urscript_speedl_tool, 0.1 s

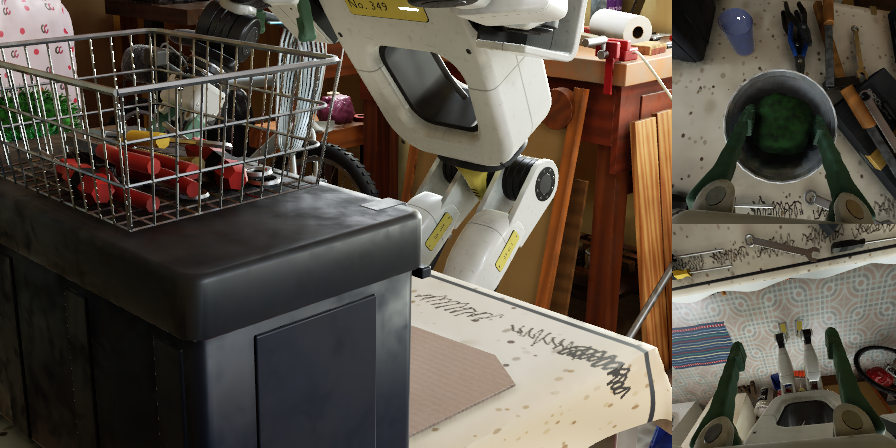R -96 213 1773, 0 100 0, -67 0 74, 124. L -275 382 1417, -47 81 -35, -60 0 80, 85. Camera 496, 0 30 95, 100 1 0

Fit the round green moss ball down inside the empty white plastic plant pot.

speedl(in_tool([0.000, 0.001, 0.000, 0.00, 0.00, 0.00]), a=5) # right
rq_move(0) # right
speedl(in_tool([-0.027, 0.005, 0.036, 0.00, 0.00, 0.00]), a=5) # left
rq_move(100) # left
